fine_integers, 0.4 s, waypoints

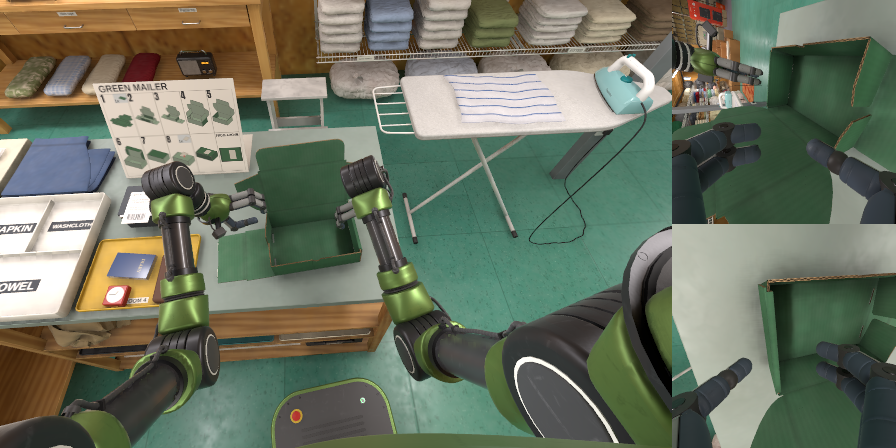R 548 -160 119, 17 27 -95, -3 96 27, 66, tips 0 -42 141, 12 41 142, -12 41 143. L 586 84 172, 6 -85 -52, -1 52 -85, 42, tips 0 30 130, 12 -30 131, -12 -29 130. Base. Camera 102 -13 850, 52 -11 -85, -20 -98 0
54773,-15972,11916,-66,29417,4063,6578,0,-4199,14124,1151,4096,14249,-1152,4083,14259,58557,8370,17156,-597,27055,-15106,4218,0,3002,12963,1152,-2962,13101,-1152,-2889,13036,0,0,0

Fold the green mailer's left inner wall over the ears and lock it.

55598,-13743,14511,1136,27691,12372,6551,0,-4196,14129,1151,4109,14303,-1151,4076,14266,57557,18607,15018,10,29444,-9989,4184,0,2965,12984,1151,-2933,13092,-1151,-2890,13025,-10,8,3
